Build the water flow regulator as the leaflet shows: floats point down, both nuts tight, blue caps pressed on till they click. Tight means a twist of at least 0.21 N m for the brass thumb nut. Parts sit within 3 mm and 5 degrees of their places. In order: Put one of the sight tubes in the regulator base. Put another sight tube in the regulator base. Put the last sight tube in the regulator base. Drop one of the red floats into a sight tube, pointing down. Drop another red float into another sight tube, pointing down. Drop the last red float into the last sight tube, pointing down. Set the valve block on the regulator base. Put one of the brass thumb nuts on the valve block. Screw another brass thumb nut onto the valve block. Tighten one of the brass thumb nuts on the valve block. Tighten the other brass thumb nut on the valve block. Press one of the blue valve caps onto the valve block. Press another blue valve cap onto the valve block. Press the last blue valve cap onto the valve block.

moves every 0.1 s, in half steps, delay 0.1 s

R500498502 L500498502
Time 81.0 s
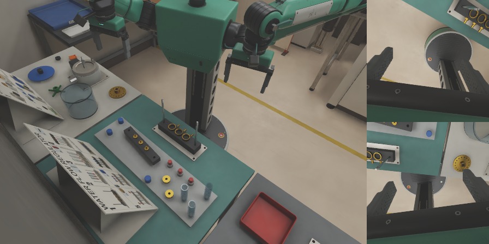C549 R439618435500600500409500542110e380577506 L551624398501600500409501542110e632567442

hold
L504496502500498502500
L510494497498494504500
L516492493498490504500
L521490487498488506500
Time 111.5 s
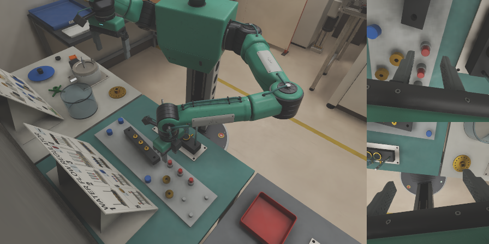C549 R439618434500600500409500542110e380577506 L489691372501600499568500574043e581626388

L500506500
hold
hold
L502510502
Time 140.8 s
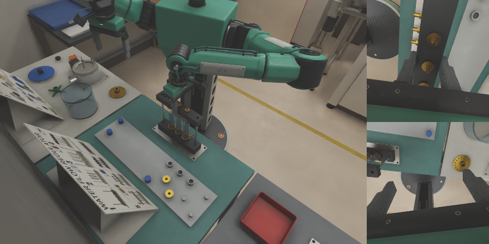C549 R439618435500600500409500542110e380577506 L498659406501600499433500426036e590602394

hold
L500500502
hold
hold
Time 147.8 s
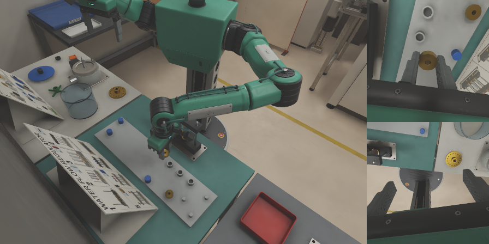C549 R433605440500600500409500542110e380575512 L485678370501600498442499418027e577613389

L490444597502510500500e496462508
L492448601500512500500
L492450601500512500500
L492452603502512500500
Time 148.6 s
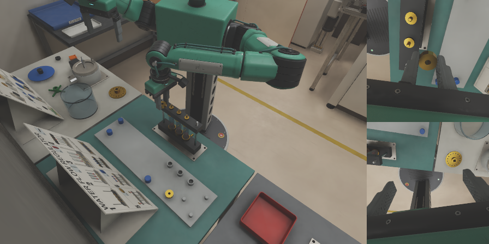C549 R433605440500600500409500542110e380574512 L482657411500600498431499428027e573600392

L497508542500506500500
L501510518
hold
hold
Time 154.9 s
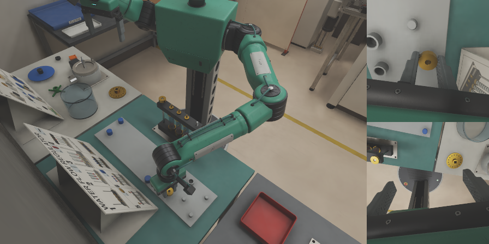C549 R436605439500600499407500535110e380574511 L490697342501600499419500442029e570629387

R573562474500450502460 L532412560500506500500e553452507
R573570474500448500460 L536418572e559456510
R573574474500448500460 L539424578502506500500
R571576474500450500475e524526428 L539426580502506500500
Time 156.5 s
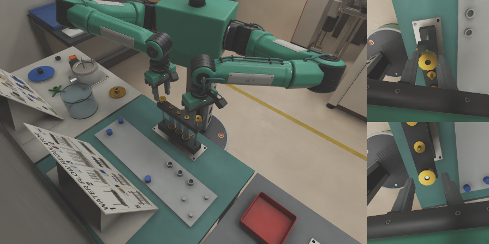C549 R481656420500600500428500430044e400595466 L515658391501600499412501452029e607607397

hold
hold
hold
R496498504 L496498504
hold
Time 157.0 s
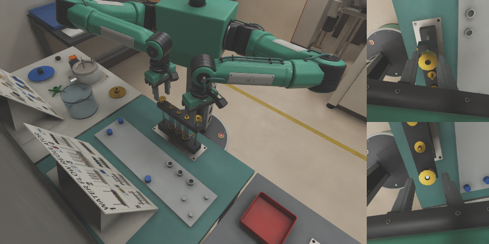C549 R481656420500600499428500430044e400595466 L515658391501600499412500452029e607607397

hold
hold
R500510502 L500504502
R502520502 L500510502
R500526504e504508494 L500514502500502502500
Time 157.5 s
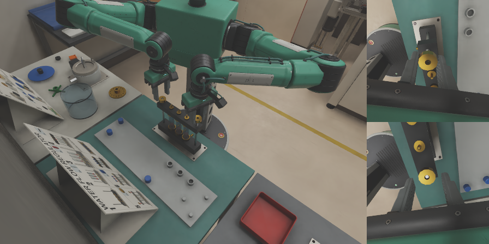C549 R481657420500600499428500430044e399596466 L514658391501600499412500452029e607607397

R500524504 L498516504
R500514504 L498518504500500500500
L500518504
L500510502
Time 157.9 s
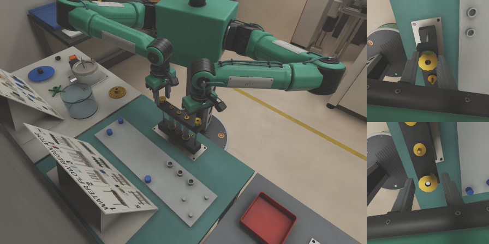C549 R481662420500600500428500430044e400597465 L514662391500600499412500453029e607609397

R498498502
hold
R498498502500500500460
R498498502500500500460
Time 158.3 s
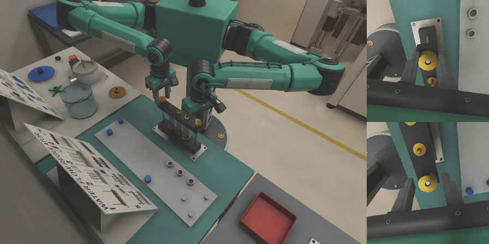C549 R481662420500600499428500430044e400597465 L514663391501600499412500453029e607610397

R500498502500500500466
hold
hold
hold
R498498500498546500500 L500504502500546500500e496504498
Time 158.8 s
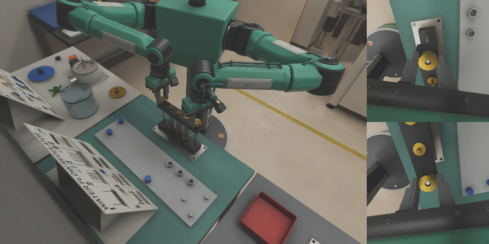C549 R481662420500600500428500430027e400597465 L514663391501600499412500453029e607610397

R498498500498594500500 L500504502500592500500
R498498500500614500500e512470507 L500504502500614500500e496512496
R498498500500616500500 L500504502500616500500
R498498500500616500500e515464509 L500502502500616500500
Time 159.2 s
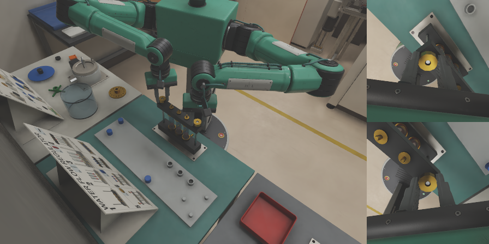C549 R481662421500600500401500486027e401593466 L515663391500600499401500514027e607611396

R498498500500616500500 L500502502500616500500
R498498500498616500500 L500502502498616500500e496512496
R498498500498618500500 L498502502498616500500
R498498500500618500500e521460513 L498502502498616500500
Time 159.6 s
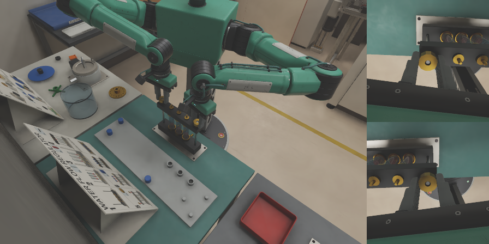C549 R481662421500600499423500564027e404586468 L515663391500600499444501583027e607614396

R498498500498616500500 L498502502498616500500e494512496
R498498500498616500500 L500502502498616500500
R496498500498616500500e527458514 L498502504498616500500e496510496
R496498502498616500500 L498502504498616500500
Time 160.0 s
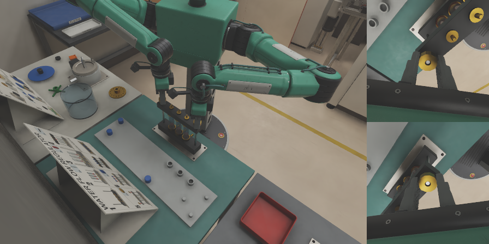C549 R482662420500600500497500600027e409577471 L515663391500600499524501597027e607616395

R496498502498616500500e535454518 L498502504498618500500
R496498502498616500500 L500502504500618500500
R496498502498616500500e545454517 L500502504500616500500e498510498
R496498502498616500500 L500502504498616500500
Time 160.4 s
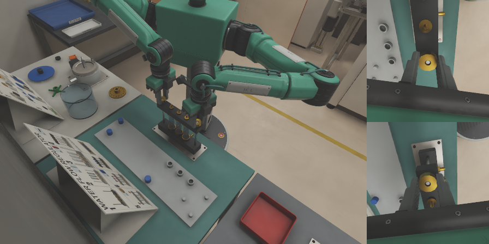C549 R482662420500600500572500569027e416568475 L514663391501600499588500547027e607619395

R496498502500616500500e555456519 L500502504498616500500
R496498502500616500500 L500502504500616500500e498510498
R496498502498616500500 L500502504500616500500
R496496502500616500500 L500502504500616500500
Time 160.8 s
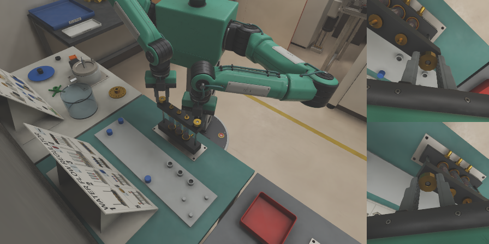C549 R481662420500600500600500492027e427558479 L514663391501600499594499466027e607620394

R498496502500616500500 L500502504500616500500e498510498
R498496502500616500500e543480509 L500502504500616500500
R498496502500608500500e518492503 L500502504500610500500
R498496502500568500500 L500502504500570500500
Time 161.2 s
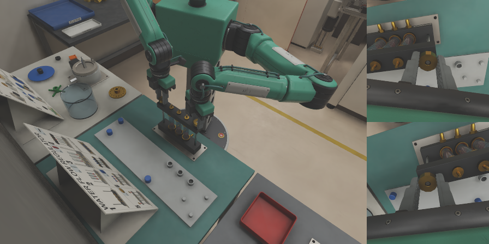C549 R481662420500600500561499421027e438552483 L514663391501600499538499408027e606622394

L500502504500528500500
R498496502500504500500
hold
R498496502498500500513 L502502504500500500513
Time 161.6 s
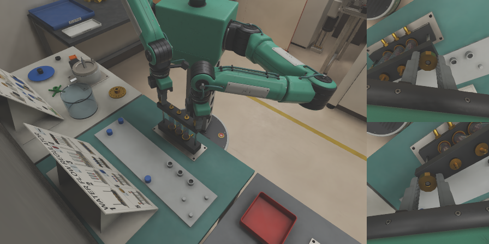C549 R481662420500600500544499410027e440551483 L514664391501600499518499402027e606622394

hold
hold
L498498502
R498500502500492500500 L498498502500492500500
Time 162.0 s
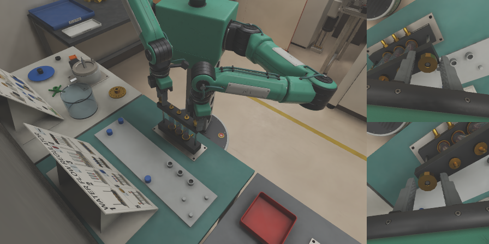C549 R481662420500600499544499410040e440551484 L515664391501600499518499402040e607623394

R498500502500452502500 L498498502500452500500
R500500504500408502500 L498498504500408500500
R498500504502384500500 L498498502500386500500e496492500
R498500502502380500500 L498496502500380498500
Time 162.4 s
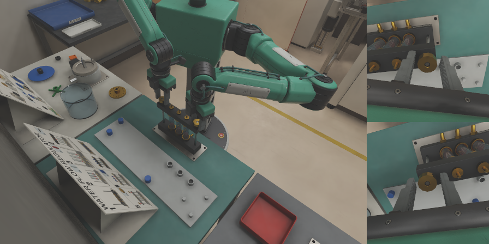C549 R481662420500600499578500438040e434553482 L515664391500600499558499419040e606623394

R498500502500380500500 L498496502500380498500e496486500
R500498504498382500500 L500498504500380500500
R500498504498382500500 L500498504498380500500
R500498504500380502500e455552477 L500498504500380500500e498490500
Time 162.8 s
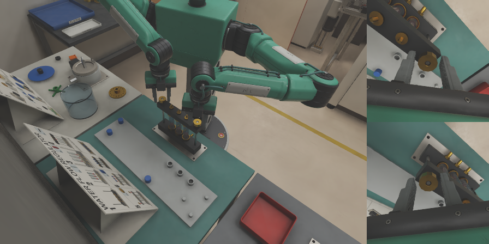C549 R481662420500600499598500520040e420563477 L515664391500600499600499493040e607620394

R498500504500380502500 L498498502500380500500
R498500502500382500500e463550480 L498498502500380500500
R500500502500382500500 L498498504500382500500
R500500504500380500500e471548482 L498498504500382500500e498488500
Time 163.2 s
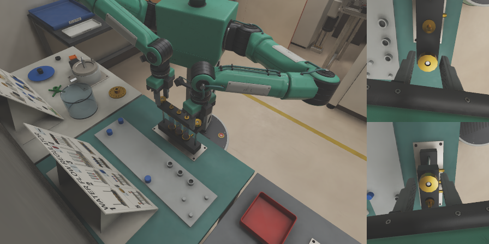C549 R481662420500600499548501588040e411573473 L514664391501600499570500572040e607618395

R500500504500380500500 L498498502500380500500
R498498504500380502500 L498496502500380500500
R498498502500380502500e481544485 L500498502500380500500e498488502
R500500502500382500500 L500498502500380500500
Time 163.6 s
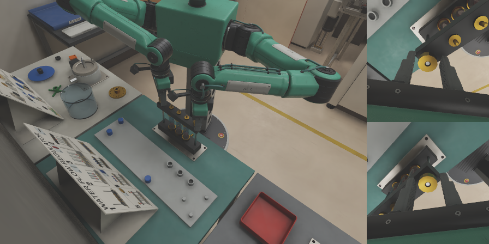C549 R481662420500600499463501593040e405583469 L514664391501600499490501600040e607616395

R500498502500382500500e485540487 L500496504500380500500
R500498504500388502460 L498496504502388500460
R498500504500428502500 L498498502500430500500
L500500502500474500500
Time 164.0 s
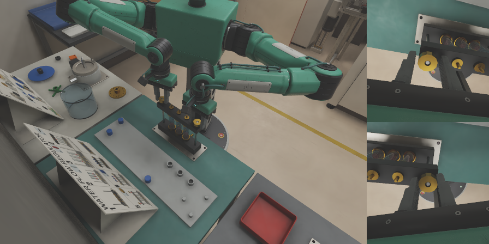C549 R481662420500600499407500537028e402591467 L514664391501600499421501561029e607614396

R498500502500496500500
R498500502500508500500 L500498504500508500500
R498500502500550500500e506484504 L500498504500548500500e498500498
R498500502500594500500 L500498504500592500500
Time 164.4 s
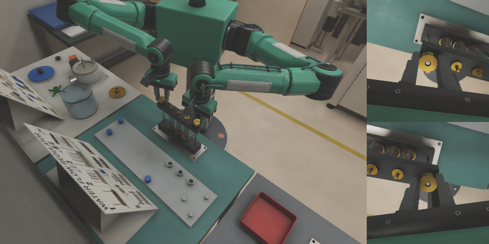C549 R481662420500600499407500537027e401592466 L514664391501600499421501562027e607614396

R498500502500616498500e515466509 L500498504500616500500
R498500502500622498500 L500498504500620500500
R498500502500624498500e521460513 L500500504500622500500e498510496
R498500502498622500500 L500500504500622500500
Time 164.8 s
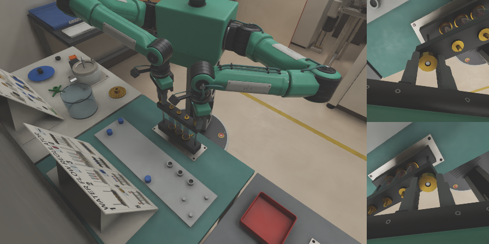C549 R481662420500600500464500593027e404585468 L514664391501600499491501600027e607616395

R498500502498622500500 L500500502500620500500
R498500502498622500500e529458514 L500500502500620500500e496512496
R498500502498620500500 L500500502500620500500
R498500502498620500500e537454516 L500500502500620500500
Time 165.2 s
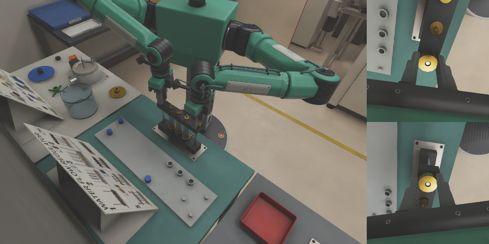C549 R481662420500600500549500587027e409576471 L514664391501600499571500571027e607618395

R498500502500620500500 L500500502500620500500
R498500500500620500500e545452517 L500500502500620500500e498508498
R498500500498620500500 L500500502500620500500
R498500500498620500500 L500500502500620500500
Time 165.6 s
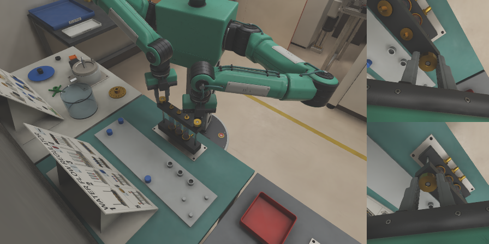C549 R481662421500600500598500518027e417566475 L514664391501600499600499491027e606620394

R498500500500620500500 L500500502500620500500e498508498
R498498500498620500500 L500500502500620500500
R498498500498620500500e569458520 L500500502500620500500
R496498500500612500500 L500500502500612500500
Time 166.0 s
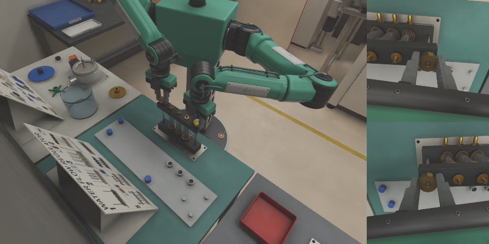C549 R482662421500600500577500436027e429557479 L514664391501600499557499418027e606621394

R496498500498570500500 L500500502500572500500
R496498500498526500500 L500500502500528500500
hold
hold
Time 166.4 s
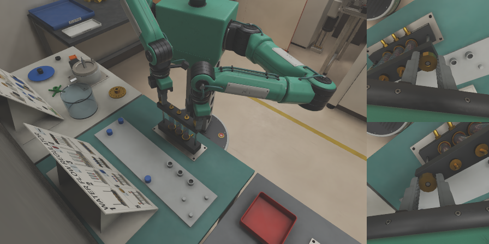C549 R482662421500600500544499410027e437552482 L514664391501600499517499401027e606623394

R496498500498500502513 L500500502500498500513
hold
hold
L498496504
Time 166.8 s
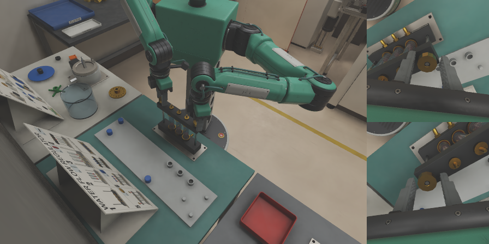C549 R481662420500600499543499410040e438552483 L515664391501600499518499402040e606623394

R500498504500490500500 L498496504500492500500
R500498504500452500500 L498498504500452500500e498494500
R500500504500410500500 L498498502500410500500
R498500502500386500500 L498498502500388500500
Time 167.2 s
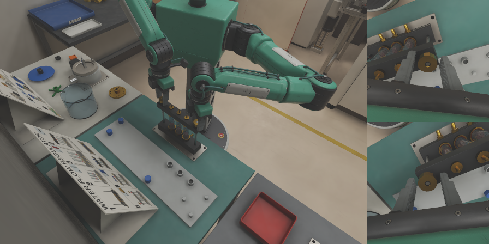C549 R482662420500600499563500422040e436553482 L515664391501600499540499408040e606623394

R498500502500382500500e438544474 L498498504500384500500e500490502
R500498502500384500500 L500498504500382500500
R500498504500384500500 L500496504500382500500
R500498504500382500500 L498498502500382500500e498492500
